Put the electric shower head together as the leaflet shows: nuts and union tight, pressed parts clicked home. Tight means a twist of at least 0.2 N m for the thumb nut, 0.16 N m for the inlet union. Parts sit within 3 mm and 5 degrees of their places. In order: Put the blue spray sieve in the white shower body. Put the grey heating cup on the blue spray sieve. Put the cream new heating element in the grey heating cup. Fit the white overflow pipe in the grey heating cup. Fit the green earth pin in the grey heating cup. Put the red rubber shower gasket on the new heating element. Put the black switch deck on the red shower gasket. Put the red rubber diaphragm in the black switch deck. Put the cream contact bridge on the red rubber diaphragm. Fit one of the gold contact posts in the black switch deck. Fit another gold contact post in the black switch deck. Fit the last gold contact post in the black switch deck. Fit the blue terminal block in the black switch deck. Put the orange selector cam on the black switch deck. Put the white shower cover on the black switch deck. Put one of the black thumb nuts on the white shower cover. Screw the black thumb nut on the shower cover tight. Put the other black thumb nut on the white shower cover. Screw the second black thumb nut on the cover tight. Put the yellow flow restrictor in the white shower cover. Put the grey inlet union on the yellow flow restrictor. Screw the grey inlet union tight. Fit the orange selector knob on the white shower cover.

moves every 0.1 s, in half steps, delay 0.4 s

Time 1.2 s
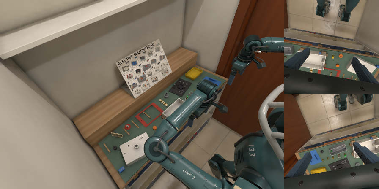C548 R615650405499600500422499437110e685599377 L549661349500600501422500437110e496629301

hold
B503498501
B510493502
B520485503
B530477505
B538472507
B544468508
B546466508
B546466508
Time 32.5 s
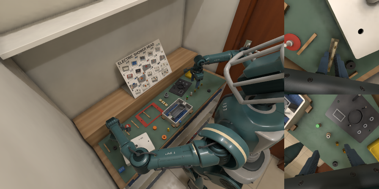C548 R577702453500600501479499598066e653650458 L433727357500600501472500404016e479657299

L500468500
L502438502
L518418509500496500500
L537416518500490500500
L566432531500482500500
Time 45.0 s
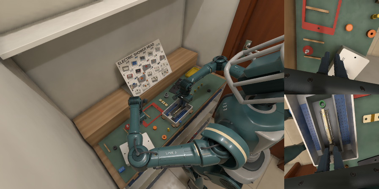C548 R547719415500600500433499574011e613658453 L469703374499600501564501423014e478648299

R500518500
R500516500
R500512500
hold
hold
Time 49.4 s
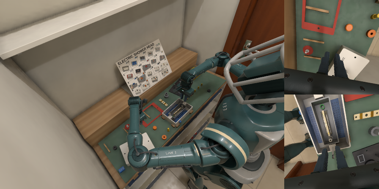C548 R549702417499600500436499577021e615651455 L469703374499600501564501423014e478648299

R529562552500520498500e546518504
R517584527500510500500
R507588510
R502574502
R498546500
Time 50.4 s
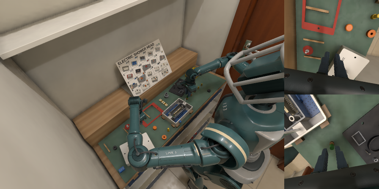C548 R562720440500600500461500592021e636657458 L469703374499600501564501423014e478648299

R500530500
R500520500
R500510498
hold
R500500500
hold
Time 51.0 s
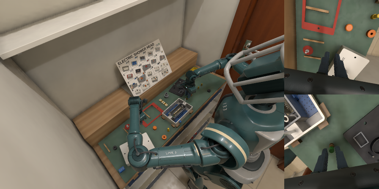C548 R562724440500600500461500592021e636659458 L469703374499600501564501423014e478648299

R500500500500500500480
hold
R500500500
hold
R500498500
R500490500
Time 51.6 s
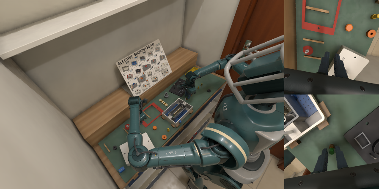C548 R562726440500600500461499592018e636660458 L469703374499600501564501423014e478648299

R500474500
R500444500
R498416500
R492406494500498500500
R485410481500496500500
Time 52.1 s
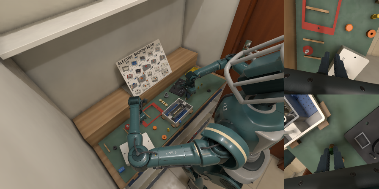C548 R562725440500600500461499592012e636660458 L469703374499600501564501423014e478648299

R470430460500492498500
R453452441500488498500
R436474423500484500500e413480485
R425488410500480500500
R419496402500478500500
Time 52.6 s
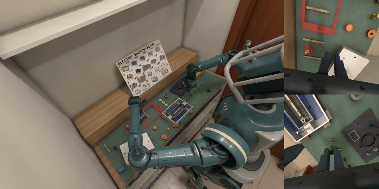C548 R561705438499600501460499592012e635652459 L469702374499600501564501423014e478648299

R417498400500478502500
R421500404500480502500
R427508410498480502500
R440524427498484502500
R455544448500488502500
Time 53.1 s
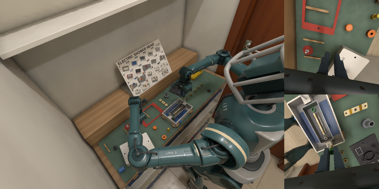C548 R545698418500600501446500584012e611648454 L469702374499600501564501423014e478648299

R473568471500494500500
R489582487
R498574498
R500552500
R500528500
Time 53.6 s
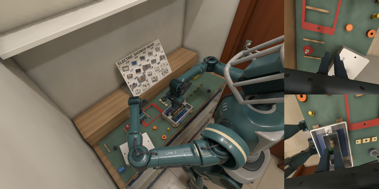C548 R528702397500600500434500575012e590650441 L469703374499600501564501423014e478648299

hold
hold
hold
R500502500
R500504500
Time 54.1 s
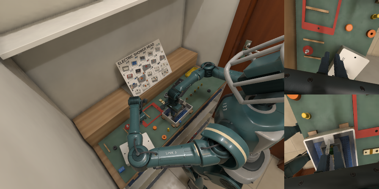C548 R526718395500600500434500575012e589658439 L469702374499600501564501423014e478648299

R502510500500498500500
R502514500
R500520500
R500520500
R500518500
R500514500
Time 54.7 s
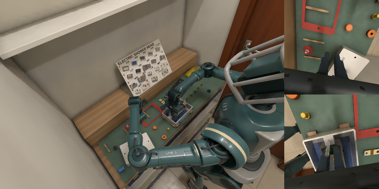C548 R526719395500600500433500574012e589658439 L469703374499600501564501423014e478648299

hold
R500510500
hold
hold
R500502500
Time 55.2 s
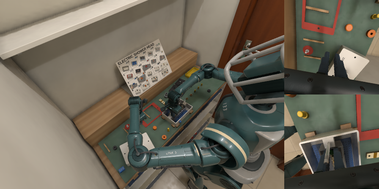C548 R526723395500600500433500574012e589660438 L469702374499600501564501423014e478648299

R500496500
hold
R500496498
hold
hold
R500498500
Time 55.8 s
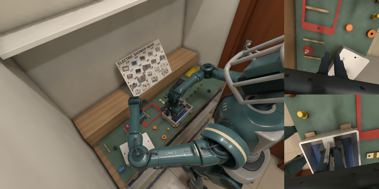C548 R526723395500600500433500574012e589660438 L469703374499600501564501423014e478648299

hold
hold
R500498500
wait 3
R502502500
R502504500
R500504502
hold
R500500500
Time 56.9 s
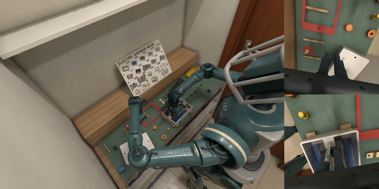C548 R526722395500600499433500574012e589660438 L469703374499600501564501423014e478648299

hold
hold
hold
R500500500500500500515 L500500500500500500508
R500500500500500500510
hold
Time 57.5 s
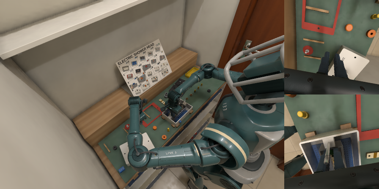C548 R526723395500600500433500574012e589660438 L469703374499600501564501423014e478648299

hold
R500486500
R500462502500498500500
R507448520500488500500 L508494506
R519454551500468500500 L519484517
R532468584500450500500 L540496538502500500500
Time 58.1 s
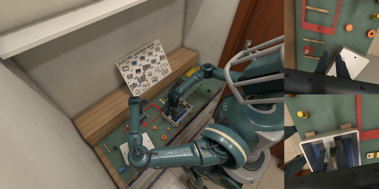C548 R526723395500600500433500574022e589660438 L469703374499600501564501423022e478648299

R541482606500436500500 L563530559502500502500
R544494616500428500500 L578558572504500504500
R544498618500426500500 L584564576506500504500
R544496618500424500500 L580562572
R544496618500424500500 L571562566504500502500
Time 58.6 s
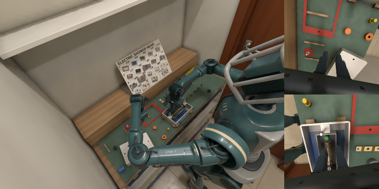C548 R530713405500600500419500559022e595654444 L473701377499600501564502423022e478647302

R544496620500424500500 L550558549504500502500e513522555
R544496620502426500500 L527546525
R544496620502426500500 L508530506
R544496618502424500500 L502514500
R540500612500430500500
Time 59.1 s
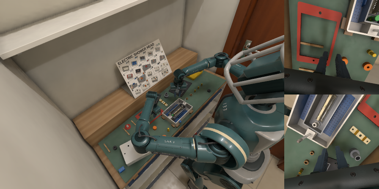C548 R541712435499600499400499497022e615652455 L493717396497600504564505423022e480655321

R537508598502438500500
R526518569502456498500
R512524537502476498500
R501522510
R500512500
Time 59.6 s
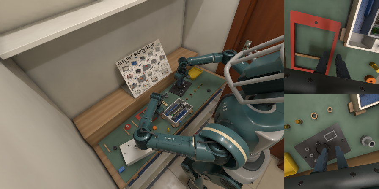C548 R552711466500600499422499437022e628651458 L497724399496600505564507423022e481657325

hold
R500500500
hold
hold
hold
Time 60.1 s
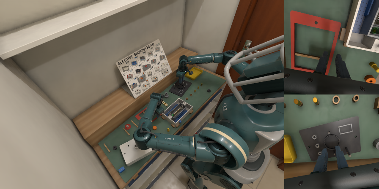C548 R556715476500600499437500422022e629653458 L497723399496600505564507423022e481657324

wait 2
L500512500500500502500
L500526500
R500502500 L500536500
L500536500
R500500500500498500500 L500528500
L500518500
L500508500
hold
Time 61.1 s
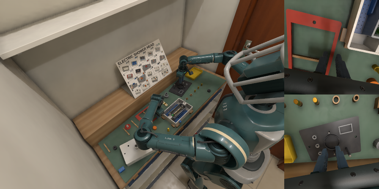C548 R556715476500600500437500422022e629653458 L497728399495600505564507423022e481659325

hold
L498500500500500500478
hold
hold
hold
L500500500
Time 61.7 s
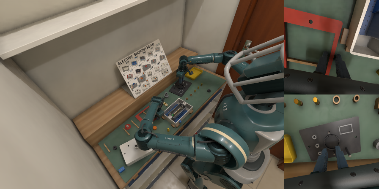C548 R556715476500600500438500422022e629653458 L497732399495600505564507423021e482661325

hold
L500496500
L500472500
L500442500
R500500500 L500412502
L504398500
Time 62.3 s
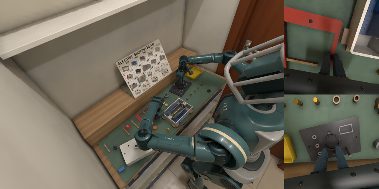C548 R556715476500600500438500422022e629653458 L497732399495600505564507423009e482661325

L516396501
L534410498
L564434497498498498500
L590454499496498498500
L614472498496498496500e517480549
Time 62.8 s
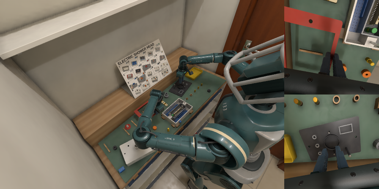C548 R556716476500600500438500422022e629653458 L497713399495600506564507423009e481654324

L626480497496498496500
L632486495496498496500
L632486497496498498500
L620494496496498496500
L598504497
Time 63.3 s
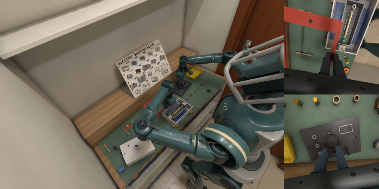C548 R556716476500600500438500422022e629653458 L519699399497600504565505424009e482647330

L562516497
L526524499
L506518500
hold
hold
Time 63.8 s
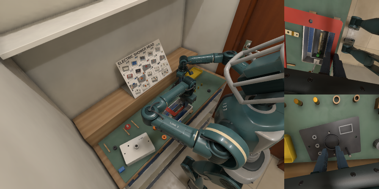C548 R556716476500600500438500422022e629653458 L549698398499600501566501425009e491645348

R500500500500500500540 L498502500
L498502498498498500500
L498504498
L500504498
L500506500
L500506500
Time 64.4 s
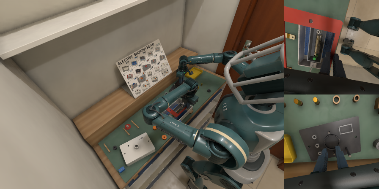C548 R556716476500600500438500422025e629653458 L550701398500600501566501425009e492647350

L500506500
L500502500
hold
hold
L500502500
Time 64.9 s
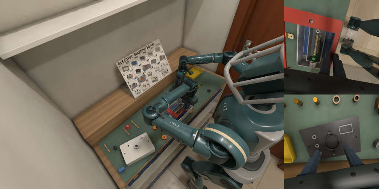C548 R556716476500600500438500422062e629653458 L550702397500600500567500425009e492648350

L500506500
L500508500
L500508500
hold
L500502500
hold
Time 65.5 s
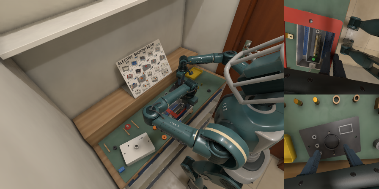C548 R556716476500600500438500422062e629653458 L550703397500600500567500425009e492648350

hold
L500504500
L500506500
L500512500
L500514500
L500514500
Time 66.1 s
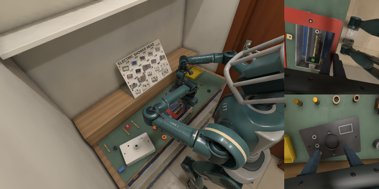C548 R556716476500600500438500422062e629653458 L550704397500600500567500425009e492649350

L500508500
L500504500
hold
hold
hold
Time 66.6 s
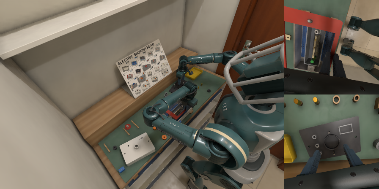C548 R556716476500600500438500422062e629653458 L550708397500600500567500425009e492650350

R500514500 L500504500
R500530500 L500512500
R500544498 L500526500
R500548500 L500536500
R500548500 L500542500
R502544500 L500538500
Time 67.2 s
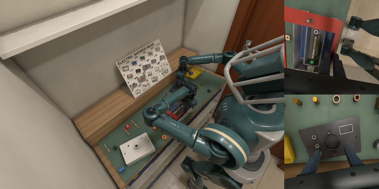C548 R556717476500600500438500422062e629654458 L550708397500600500567500425009e492651350

R500534500 L500530500
R500522500 L500520500
L500510502
R500504500
L500502500
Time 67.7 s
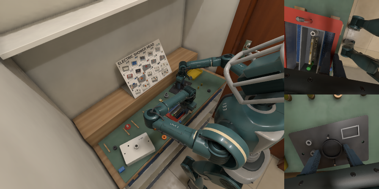C548 R556729475501600499437500422062e628659457 L550718397500600500567500425009e493656350

hold
R500500500500502500460 L500502500500500500514
R500498500500502500460 L500502500500500500509
R500498500500500500460
R500500500500500500490
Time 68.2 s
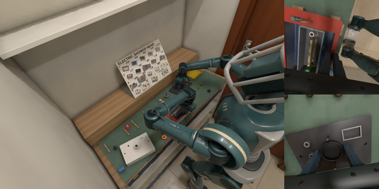C548 R556731475500600500438500422062e628660457 L550719397500600500567500425009e493657350

R500494500500500500490 L500494498
R500472500500500500490 L500468500
R500442500e510466505 L496440500
R500412500 L486420499500492500500
R500394498500502500500 L468420494500482500500
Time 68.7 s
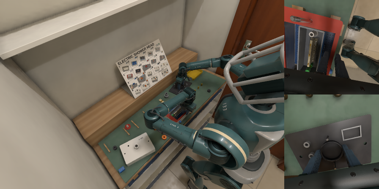C548 R556731475500600500437500422056e628660457 L550720397500600500567500425018e493657350

R497400490500512500500 L438440491500468500500
R493414480500526500500 L406462489500454500500
R490440465498546500500 L383484486500440500500
R486462451498564500500 L369496483500432500500
R483480439498578500500 L365502481498430500500
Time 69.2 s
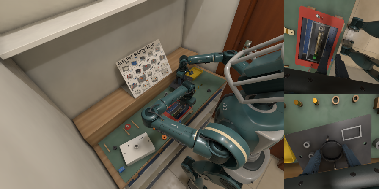C548 R556712475500600500436500423055e630652458 L545703397500600500573501431018e491649347

R481488433500588500500 L363504481498428500500
R481492433500592500500 L363504483500428502500
R481494433498592500500e482490497 L361504483500428502500e490502463
R482494431498592500500 L363502483500430502500e492496458
R482492431500592500500 L363502481500430502500e494496466
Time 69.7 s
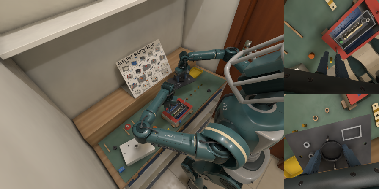C548 R553700464500600500406500466055e629646458 L514700392500600500598499481018e481647327

R482492431500592500500 L363502483502430502500e497498478
R482494431498592500500 L363504483500430502500e498502492
R481492433498592500500 L365506483500430502500e498502506
R481492433500594500500 L371510483500434502500e501502518
R482492431500594500500 L392526488500446502500
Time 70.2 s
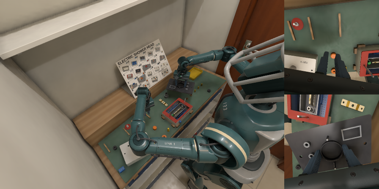C548 R548698446500600500411499546055e624644457 L478701388500600500589500545018e478647314

R482492431500592500500 L420546492500460502500
R481492433498592500500 L454572496500476502500
R481492433498592500500 L480586499500490502500
R482492431500592500500 L496582502500498502500
R481494433500590500500 L500562504
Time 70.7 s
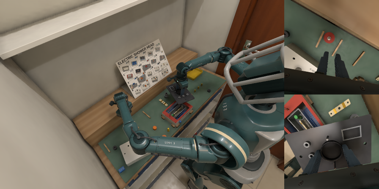C548 R543697428499600500474499597055e616643455 L446705383501600500551500586018e479648316

R483500441500582500500 L500532502
R486508451500570500500
R492518468500546500500 L502500500
R497524486498520500500
R500518498
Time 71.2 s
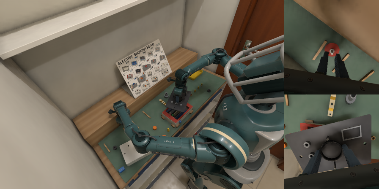C548 R538695410499600500552500585055e605641450 L441723383500600500544500590018e480656320

hold
hold
hold
R500502500500502500500
R500506500
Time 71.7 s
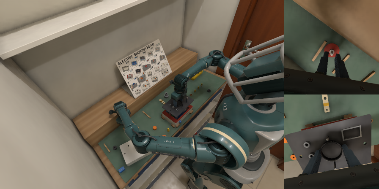C548 R537699405500600500574501568055e600643448 L442723383500600500545500589018e480657320

R500508500500502498500
R500506500
hold
hold
hold
hold
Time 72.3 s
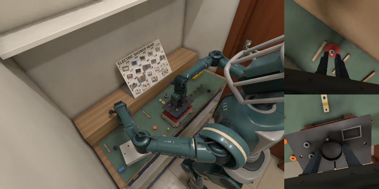C548 R537701405500600500574500567055e600644448 L442723383500600500545500589018e480657320

hold
hold
R500502500
R500504500
R500508500
R500508500
R500506500
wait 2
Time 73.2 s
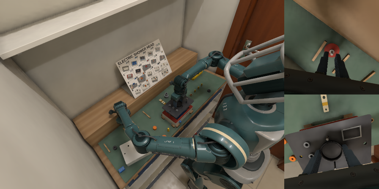C548 R537702405500600500574500567055e600644448 L442723383500600500545500589018e480657320

hold
R500502500e500496500
R500506500e500498500
R500510500
R500514500
R500512500
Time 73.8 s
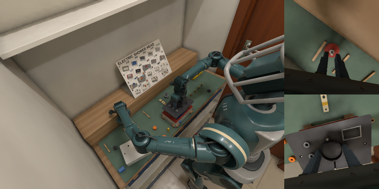C548 R537703405500600500575500567055e600645448 L442723383500600500545500589018e480657320

R500508498
R500504498
hold
hold
hold
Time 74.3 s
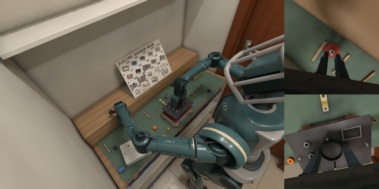C548 R537706405500600500575500567055e600646448 L442723383500600500545500589018e480657320

R500500502 L500514500
R500506502 L500528500
R500520500 L500530500
R500532500 L500520500
R502538500 L500510500
R502538500
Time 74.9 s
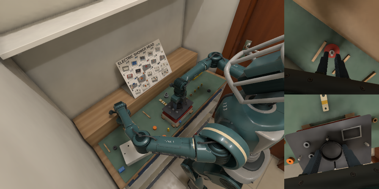C548 R537706405500600500574500567055e599646448 L442725383500600500545500589018e480657320

R500530500
R500520500
hold
hold
R500500500
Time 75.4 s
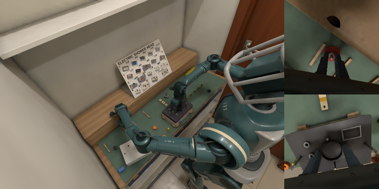C548 R537715405500600500575500567055e599650447 L442729383500600500545500589018e480659321

hold
R500500500500500500515 L500500500500500500482
R500500500500500500507
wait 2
R500496500
R500472500
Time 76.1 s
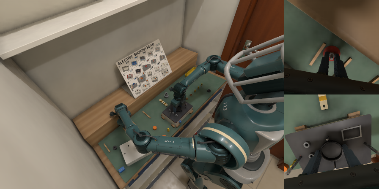C548 R537717405500600500575500567061e599651447 L442729383500600500545500589009e480659321

R500446502500498500500 L500496500
R504430508500486500500 L502474500
R509430516500472500500 L508450502500508500500
R516446531500448500500 L534442508500536500500
R522468545500428500500 L561450515500566500500
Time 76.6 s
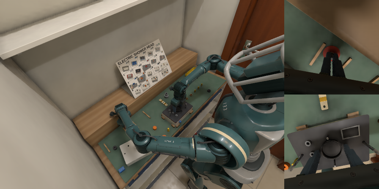C548 R536713405500600500575500567062e599650447 L442729383500600500545500589006e480659321

R525488555500414500500 L585466520500588498500
R525494559500408500500 L597476523500600498500
R527498561500406500500 L601480523500606498500
R527498561500406500500 L601480525500608498500
R529498562500404500500 L603480525500608498500
